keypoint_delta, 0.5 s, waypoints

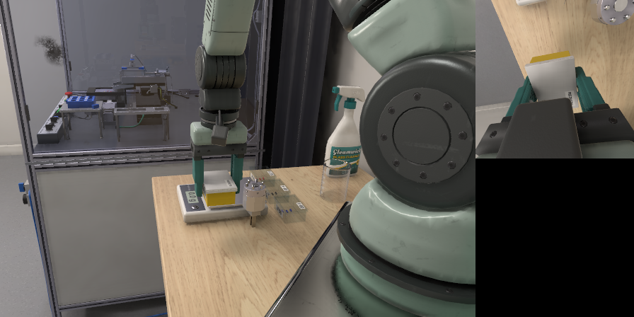R -27 320 657, 0 100 0, 97 0 25, 60. Camera 465, 1 37 93, 100 -4 0

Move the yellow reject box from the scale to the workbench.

R498578484504500500495500496
